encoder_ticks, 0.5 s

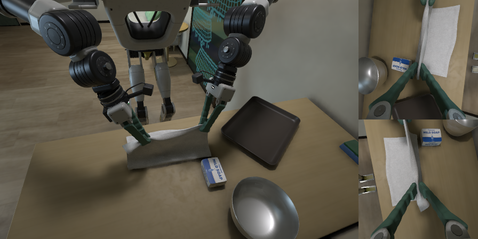R joints 128 27 -105 80 -55 11 -122, 710 -133 978, 21 36 -91, 98 -4 21, 4. L joints 134 19 -116 84 -45 7 -116, 713 68 984, 29 -34 -89, -94 4 -33, 2. Torso joints 434. Camera 1045 -147 1429, -64 24 -73, 28 96 7
3501,2353,848,2963,1423,2177,665,4,3572,2261,729,3004,1541,2133,732,2,434

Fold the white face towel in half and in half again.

3501,2257,814,2743,1408,2290,579,1,3554,2159,704,2744,1507,2326,655,0,434
